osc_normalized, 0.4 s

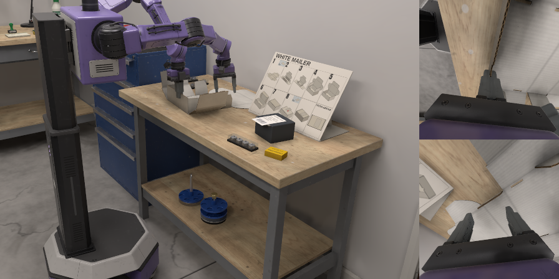R 631 -38 85, 13 0 -99, -91 40 -12, 72. L 427 32 67, 1 -10 -99, 100 3 1, 3. Base. Camera -316 -1701 670, 42 81 -40, 89 -45 2

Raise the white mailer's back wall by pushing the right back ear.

[-0.097, -0.007, -0.132, 0.000, 0.000, 0.000, -0.53, 0.000, 0.000, 0.000, 0.000, 0.000, 0.000, 1.00, 0.000, 0.000, 0.000]
